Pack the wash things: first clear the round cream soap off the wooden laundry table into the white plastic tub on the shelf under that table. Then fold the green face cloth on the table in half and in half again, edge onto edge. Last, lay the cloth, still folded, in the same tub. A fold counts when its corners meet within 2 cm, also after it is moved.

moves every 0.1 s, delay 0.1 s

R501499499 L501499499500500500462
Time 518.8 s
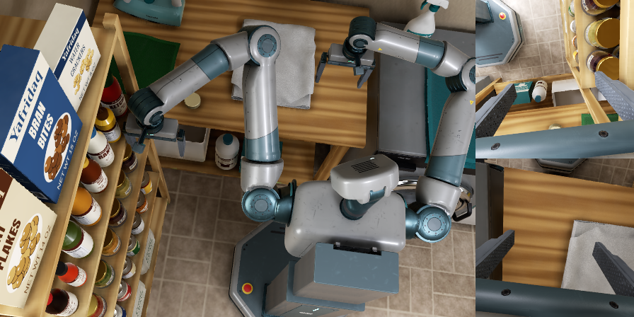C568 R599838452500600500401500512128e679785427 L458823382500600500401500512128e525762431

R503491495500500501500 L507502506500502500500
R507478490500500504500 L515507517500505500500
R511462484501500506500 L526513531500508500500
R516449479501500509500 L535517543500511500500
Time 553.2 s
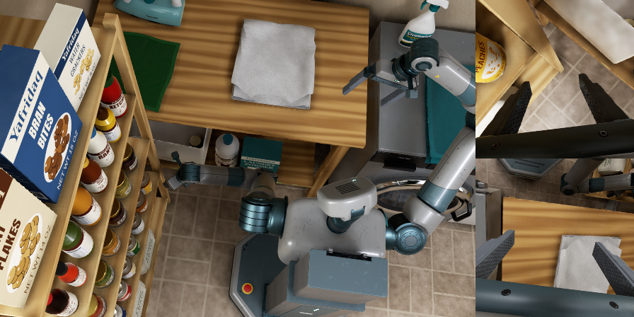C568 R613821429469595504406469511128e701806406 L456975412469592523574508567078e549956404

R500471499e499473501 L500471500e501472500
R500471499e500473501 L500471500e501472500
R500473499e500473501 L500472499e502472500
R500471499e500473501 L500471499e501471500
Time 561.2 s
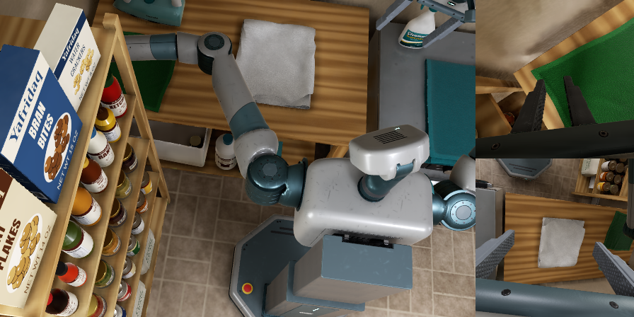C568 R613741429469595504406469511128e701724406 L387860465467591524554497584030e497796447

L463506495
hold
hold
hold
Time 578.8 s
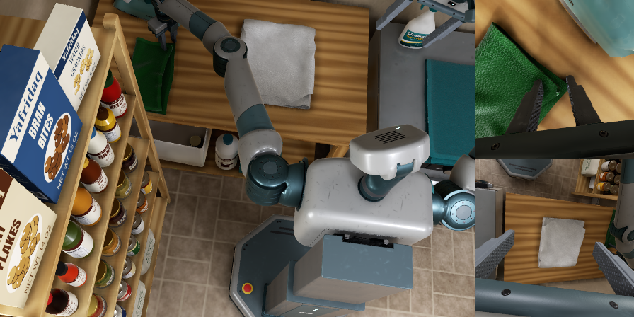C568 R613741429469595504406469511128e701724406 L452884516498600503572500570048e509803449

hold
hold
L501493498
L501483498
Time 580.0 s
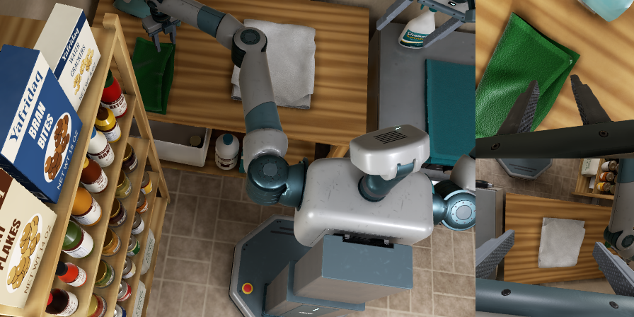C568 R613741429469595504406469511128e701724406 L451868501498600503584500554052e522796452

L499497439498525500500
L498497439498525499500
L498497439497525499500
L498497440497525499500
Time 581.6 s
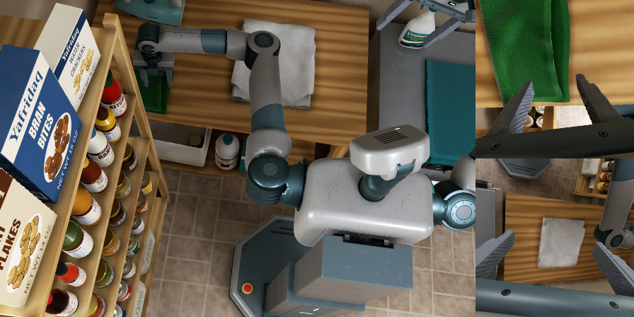C568 R613741429469595504406469511128e701724406 L448867462500600500600500501085e532800452

L497503507500479500500
L497503508500477500500
L497503508500475500500
L497503508501475500500
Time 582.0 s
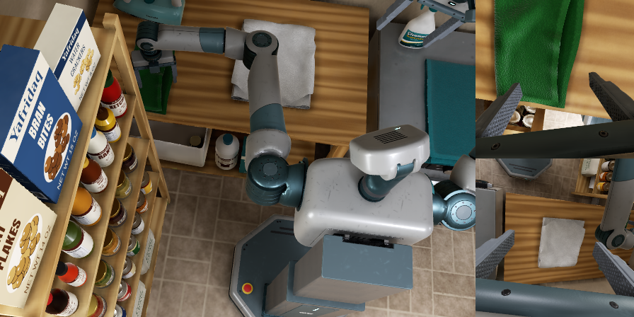C568 R613741429469595504406469511128e701724406 L447868465500600500597500524110e531799453

L498504509501475500500
L497504509501475500500
L497504509500475500500
L497503508500475500500
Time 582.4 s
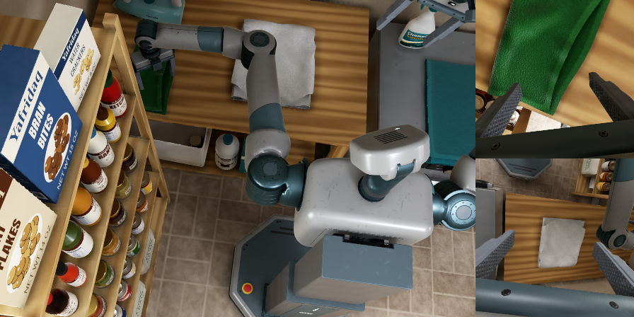C568 R613741429469595504406469511128e701724406 L446870468500600500587500549110e530799453

L497503508500475500500
L497503508500475500500
L497503509501475501500
L497504509501475501500
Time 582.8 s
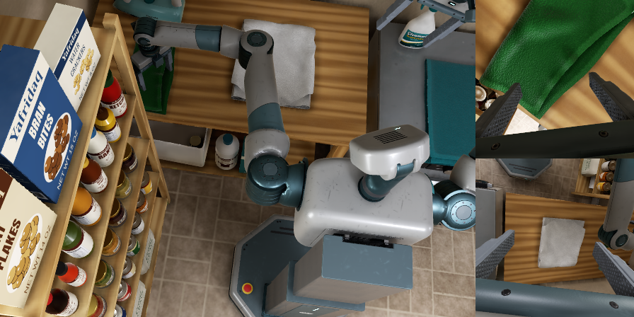C568 R613741429469595504406469511128e701724406 L445871471500600500570500571110e528799452

L498504509501475501500
L497504509500476500500
L497503508500476500500
L497503508500476500500
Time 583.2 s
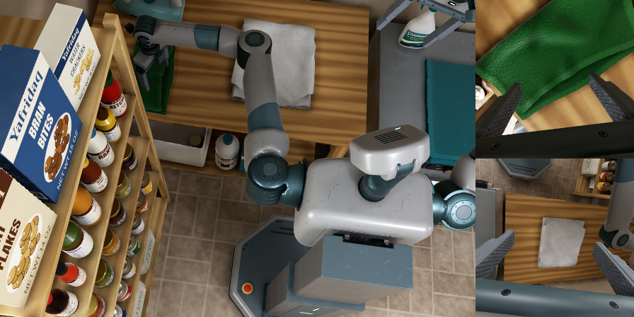C568 R613741429469595504406469511128e701724406 L444873474500600500548500588110e526799452

L497503508500475500500
L497505508500475500500
L497508508501476500500
L498517506501481500500
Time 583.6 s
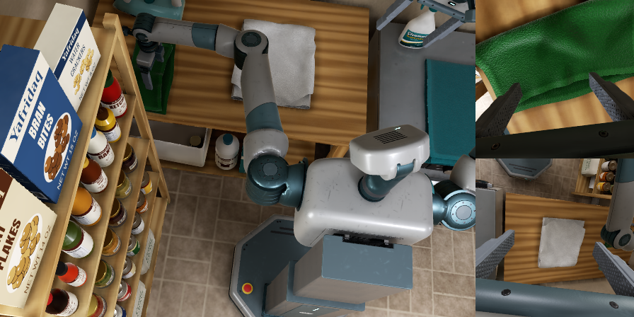C568 R613741429469595504406469511128e701724406 L443875477500600500522500597110e524799452

L499524504501488500500
L500527501500494500500
L501524500
L505516499
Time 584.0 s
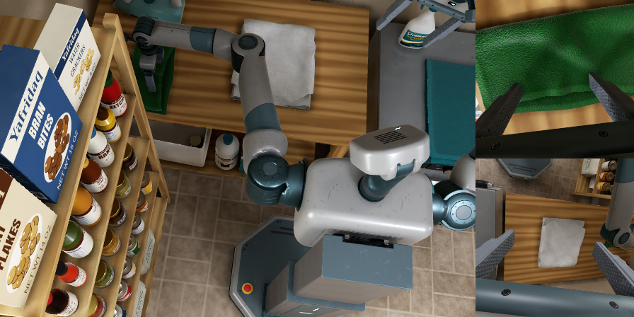C568 R613741429469595504406469511128e701724406 L442882478500600500509500600110e522802452

L510507498
L514502498
L515499498
L512497498
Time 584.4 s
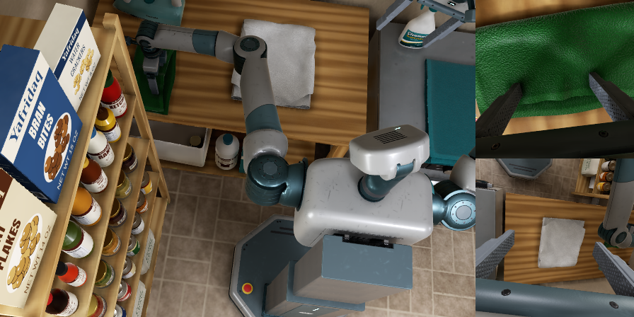C568 R613741429469595504406469511128e701724406 L445885478500600500508500600110e524804451

L507493499
L503485499
L501476500
L499465507
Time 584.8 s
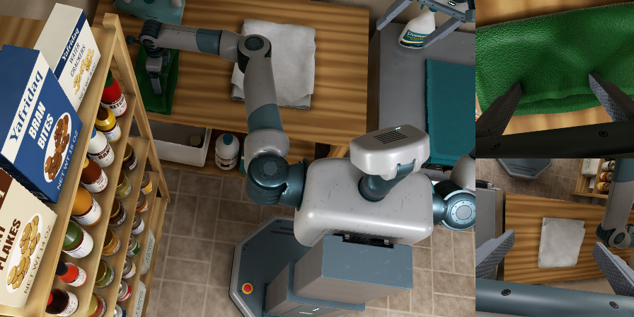C568 R613741429469595504406469511128e701724406 L447883478500600500509500600110e527803452

L497457517
L493453529
L491453537
L490458538
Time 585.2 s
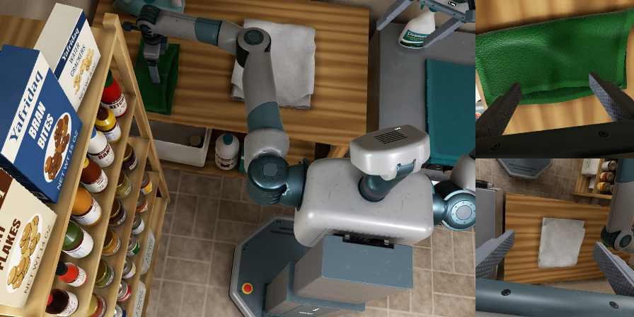C568 R613741429469595504406469511128e701724406 L446870484500600500509500600110e526796453

L491464534
L494475523
hold
hold
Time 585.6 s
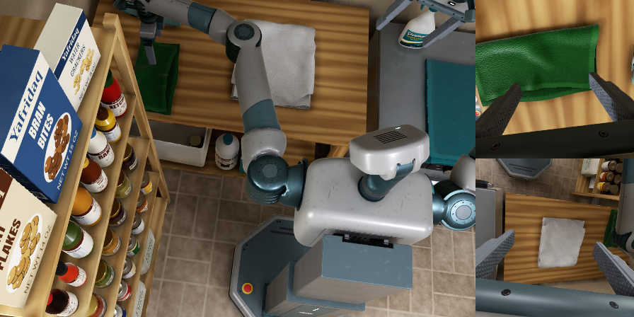C568 R613741429469595504406469511128e701724406 L444860495500600499509501600110e518789452

hold
hold
hold
L504502488500495500460
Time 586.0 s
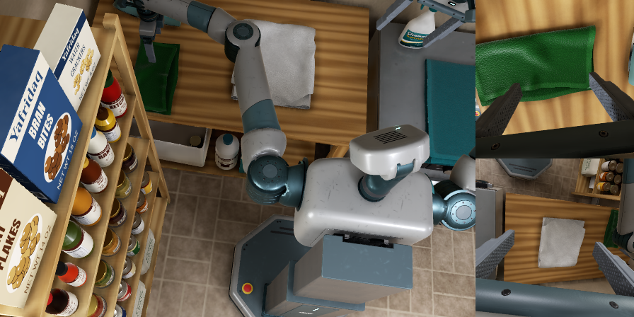C568 R613741429469595504406469511128e701724406 L444859495500600500509500600110e517788452

L506506476500490500460
L510511462500484500460
L512514453500481500460
L514516448500478500475
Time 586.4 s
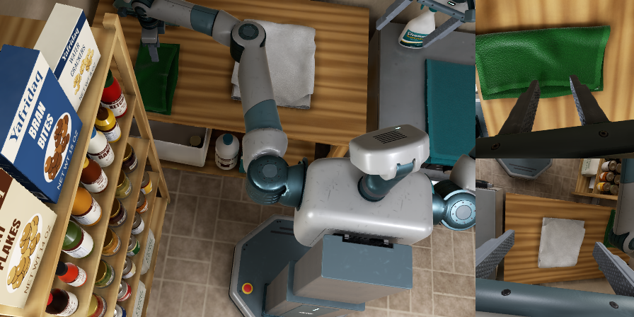C568 R613741429469595504406469511128e701724406 L445862488500600500497500600035e521789453

L513517446500477501500
L513518445499477500500
L514518445499477500500
L514518444499477500500
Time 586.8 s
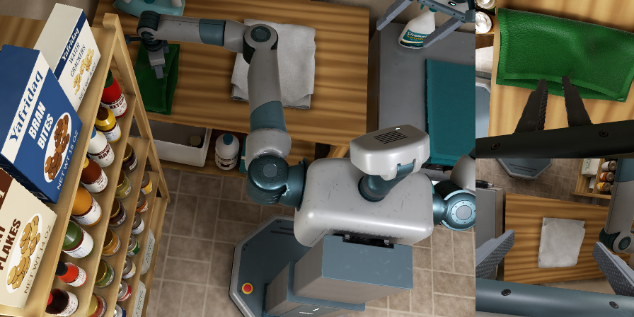C568 R613741429469595504406469511128e701724406 L448867471500600501473499596024e530793453

L514518445499477500500
L513520446499477500500
L512521450499479500500
L509525462500484500500
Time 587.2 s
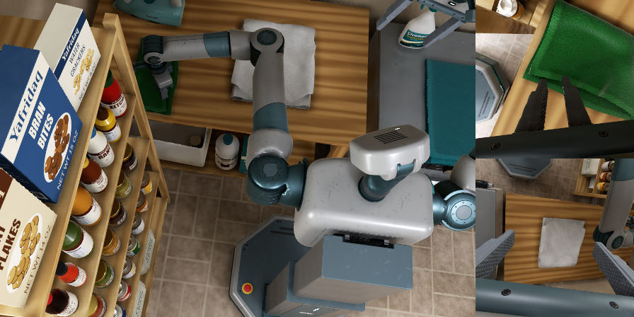C568 R613741429469595504406469511128e701724406 L451874454499600500450499586024e536797453

L506528475500490500500
L503528488
L502524495
L501515498
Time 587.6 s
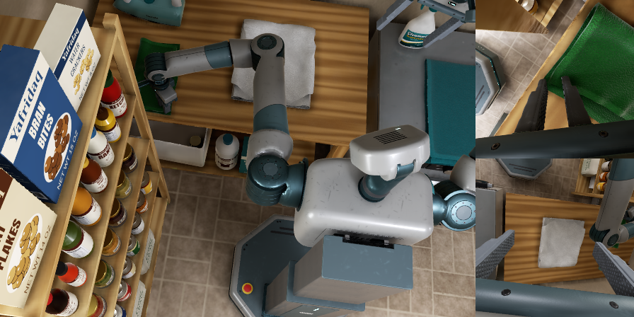C568 R613741429469595504406469511128e701724406 L453882447499600501440499580024e537802452

hold
hold
hold
hold
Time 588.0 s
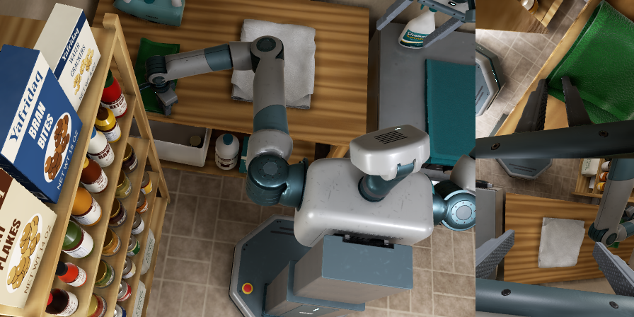C568 R613741429469595504406469511128e701724406 L453885446499600500440499580024e537804452

hold
L501500499500500500490
L501500499500500500490
L501500499500500500490
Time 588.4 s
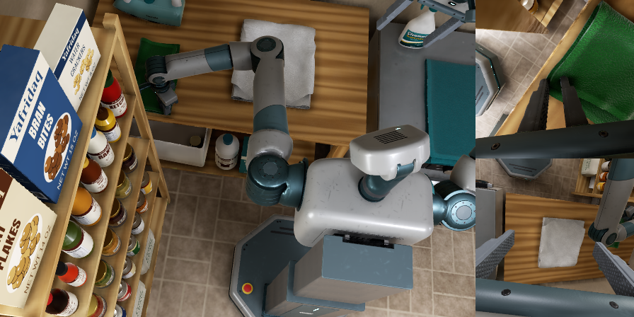C568 R613741429469595504406469511128e701724406 L453885446499600500440499580014e537804452

L500500499500500499493
L500500499500500499495
hold
hold
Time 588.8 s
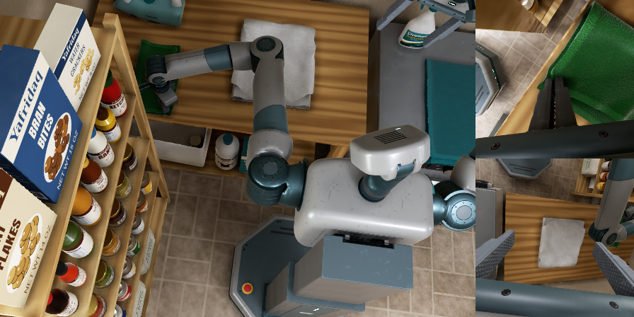C568 R613741429469595504406469511128e701724406 L453885447500600500440500580003e537804452

hold
hold
hold
hold
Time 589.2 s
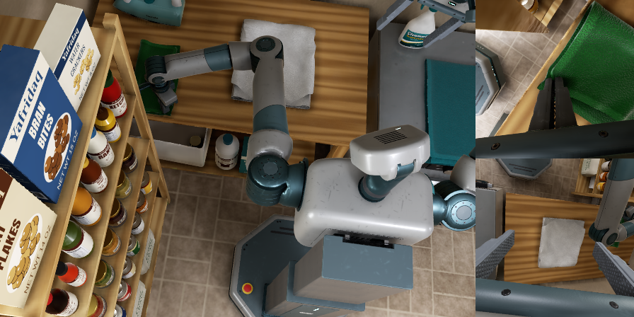C568 R613741429469595504406469511128e701724406 L453885447500600500440500580003e536804452

hold
hold
hold
hold
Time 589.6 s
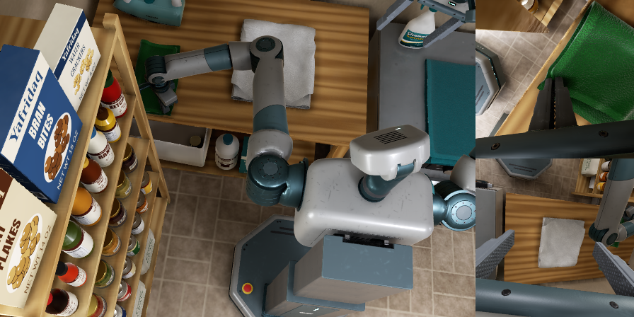C568 R613741429469595504406469511128e701724406 L453885447500600500440500580003e536804452

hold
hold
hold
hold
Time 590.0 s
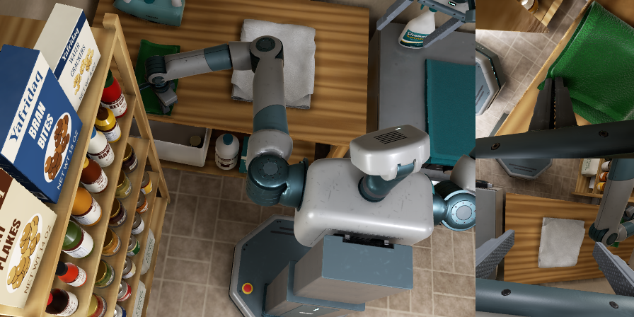C568 R613741429469595504406469511128e701724406 L453885447500600500440500580003e536804452

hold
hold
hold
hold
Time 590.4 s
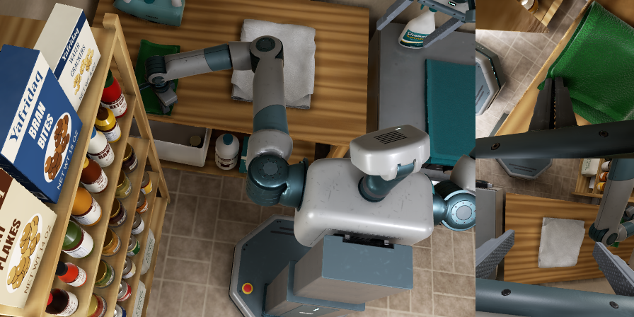C568 R613741429469595504406469511128e701724406 L453885447500600500440500580003e536804452

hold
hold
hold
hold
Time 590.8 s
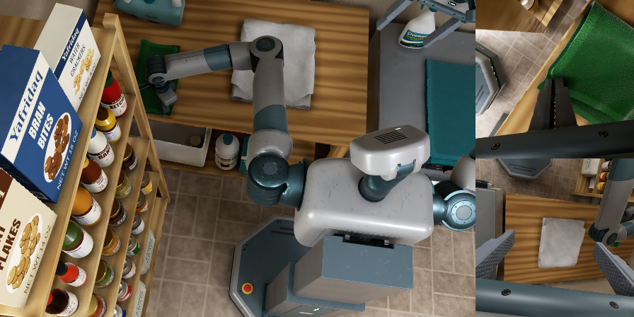C568 R613741429469595504406469511128e701724406 L453885447500600500440500580003e536804452

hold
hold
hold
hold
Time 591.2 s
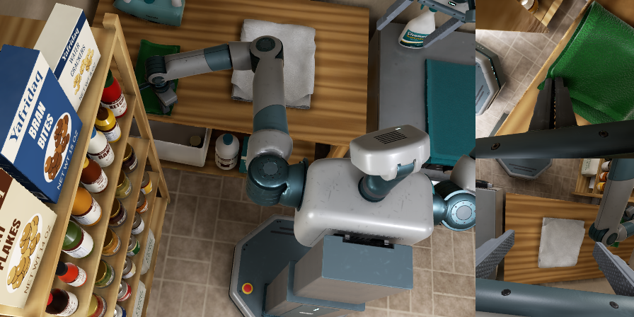C568 R613741429469595504406469511128e701724406 L453885447500600500440500580003e536804452

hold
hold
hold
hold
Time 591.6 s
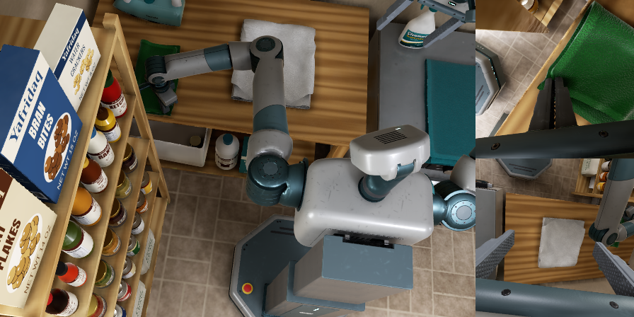C568 R613741429469595504406469511128e701724406 L453885447500600500440500580003e536804452

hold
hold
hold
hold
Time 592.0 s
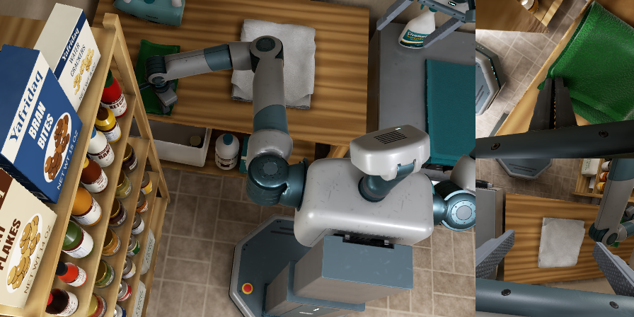C568 R613741429469595504406469511128e701724406 L453885447500600500440500580003e536804452

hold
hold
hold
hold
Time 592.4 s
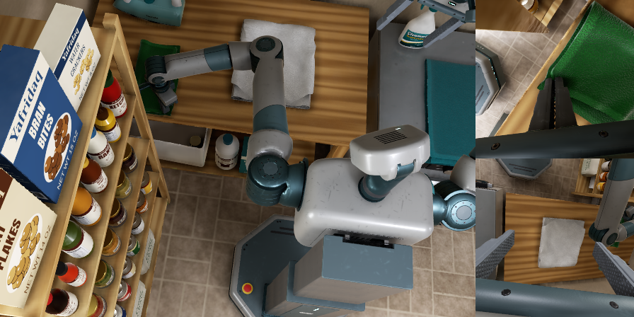C568 R613741429469595504406469511128e701724406 L453885447500600500440500580003e536804452

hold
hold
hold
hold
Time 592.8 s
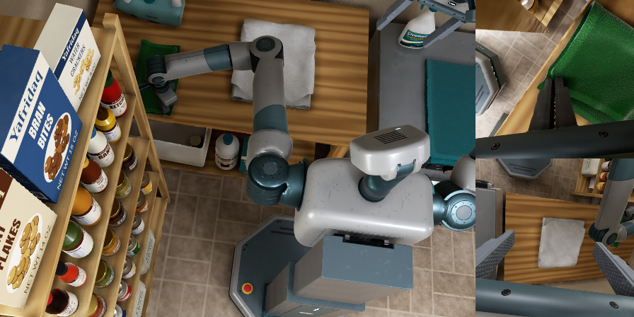C568 R613741429469595504406469511128e701724406 L453885447500600500440500580003e536804452

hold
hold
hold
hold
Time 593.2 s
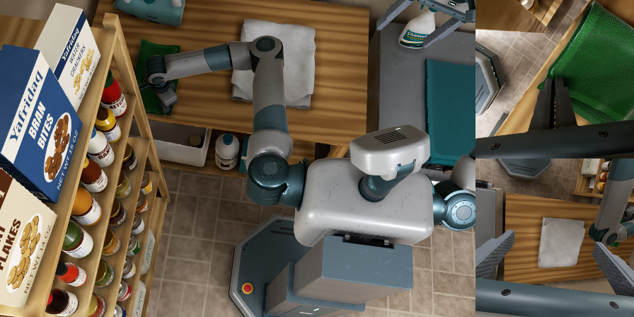C568 R613741429469595504406469511128e701724406 L453885447500600500440500580003e536804452

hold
L499489499
L498477500
L496463501
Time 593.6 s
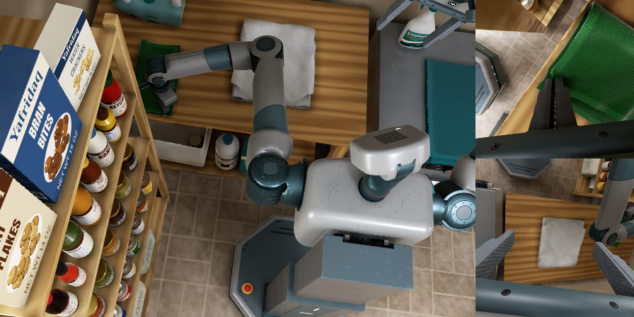C568 R613741429469595504406469511128e701724406 L453884447500600500440500580003e536804452

L495453502
L494447502
L496449502
L502469499
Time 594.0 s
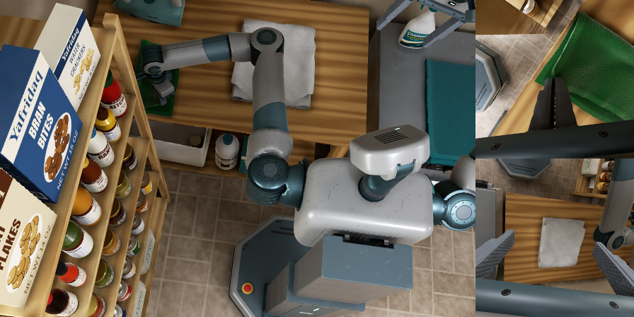C568 R613741429469595504406469511128e701724406 L451870448500600501440500580003e535796453

L509494496
L513516494
L513527493
L510529494
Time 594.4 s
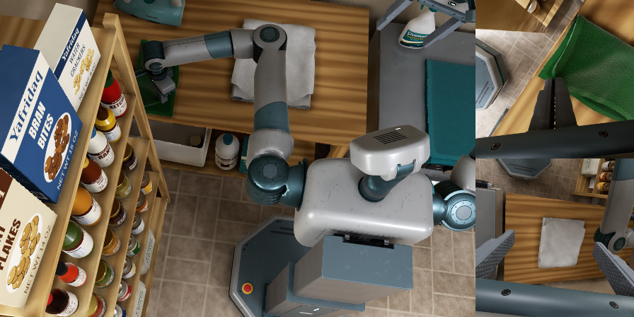C568 R613741429469595504406469511128e701724406 L454868447500600500440500580003e537793453

L507526495
L504518497
hold
hold
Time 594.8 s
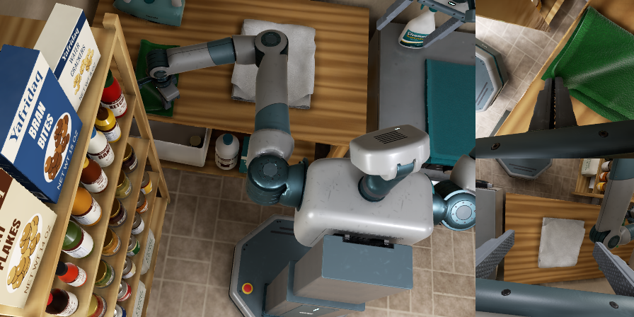C568 R613741429469595504406469511128e701724406 L456876446500600500440500580003e539798453

hold
hold
L502508497
L503516496
